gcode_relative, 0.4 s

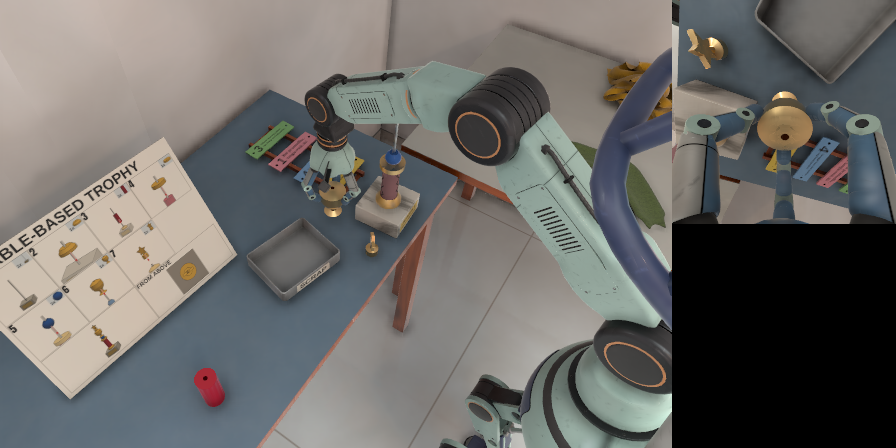R 582 -85 101, -1 0 -100, 100 -7 -1, 52, tips 0 -33 146, 30 17 146, -30 17 146. Base. Camera 131 526 976, 36 -49 -79, -81 -59 0

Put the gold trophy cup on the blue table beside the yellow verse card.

G91 G1 X-1.4 Y1.0 Z-32.8 A0.0 B0.0 C0.0 S37.1
M100 (thumb) 0.0 -4.3 1.2
M100 (index) 6.2 3.6 2.5
M100 (middle) -6.5 3.3 2.5
